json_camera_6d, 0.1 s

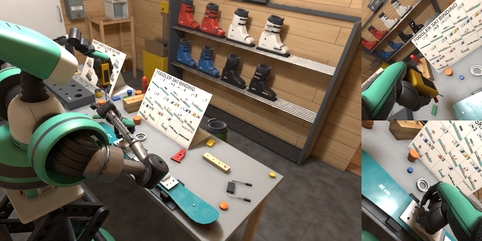R -275 81 1195, -10 87 49, 55 -36 75, 0, tips 17 39 107, 19 58 107, 7 44 67, -10 41 60, -21 40 54. L -374 -222 1219, -6 83 56, -71 36 -61, 36, tips 15 -21 125, 21 -72 125, 4 -71 125, -12 -63 121, -28 -68 109. Base. Camera 817, 5 -83 -55
{"right": {"position": [-0.275, 0.081, 1.195], "rotation": [-0.830, -0.344, 0.440, 0.550, -0.365, 0.752], "gripper": 0.000, "thumb": [0.017, 0.039, 0.107], "index": [0.019, 0.058, 0.107], "middle": [0.007, 0.044, 0.067], "ring": [-0.010, 0.041, 0.060], "little": [-0.021, 0.040, 0.054]}, "left": {"position": [-0.374, -0.222, 1.219], "rotation": [0.703, 0.429, -0.567, -0.709, 0.361, -0.606], "gripper": 0.036, "thumb": [0.015, -0.021, 0.125], "index": [0.021, -0.072, 0.125], "middle": [0.004, -0.071, 0.125], "ring": [-0.012, -0.063, 0.121], "little": [-0.028, -0.068, 0.109]}, "base": [0.000, 0.000, 0.000]}

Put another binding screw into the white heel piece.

{"right": {"position": [-0.275, 0.081, 1.195], "rotation": [-0.830, -0.337, 0.445, 0.547, -0.330, 0.770], "gripper": 0.000, "thumb": [0.018, 0.041, 0.106], "index": [0.019, 0.056, 0.106], "middle": [0.007, 0.044, 0.068], "ring": [-0.010, 0.041, 0.060], "little": [-0.021, 0.040, 0.054]}, "left": {"position": [-0.374, -0.223, 1.218], "rotation": [0.703, 0.429, -0.567, -0.709, 0.361, -0.605], "gripper": 0.021, "thumb": [0.019, -0.057, 0.112], "index": [0.021, -0.049, 0.117], "middle": [0.004, -0.059, 0.121], "ring": [-0.012, -0.062, 0.121], "little": [-0.028, -0.067, 0.109]}, "base": [0.000, 0.000, 0.000]}
